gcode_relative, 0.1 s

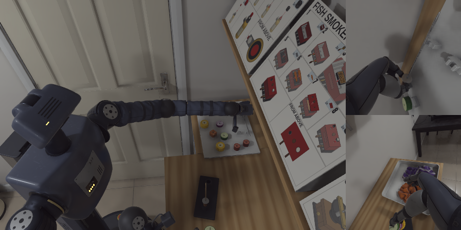R 541 -147 1177, 57 51 -64, 44 -85 -28, 96, tips 15 -12 123, 21 106 124, 4 106 125, -13 107 122, -28 104 102. L 589 699 892, -22 60 -77, -94 -34 0, 2, tips 15 -34 124, 16 -59 125, 7 -44 67, -10 -40 60, -21 -40 54. Base. Camera 594 -372 1967, -25 65 -72, 96 28 -8

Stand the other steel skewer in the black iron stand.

T2 G91 G1 X0.7 Y-11.7 Z9.3 A-1.2 B-0.7 C0.3 S0.2
T2 M100 (thumb) 0.1 -1.0 -0.5
T2 M100 (index) 0.1 -1.1 0.8
T2 M100 (little) 0.0 -0.4 -1.1
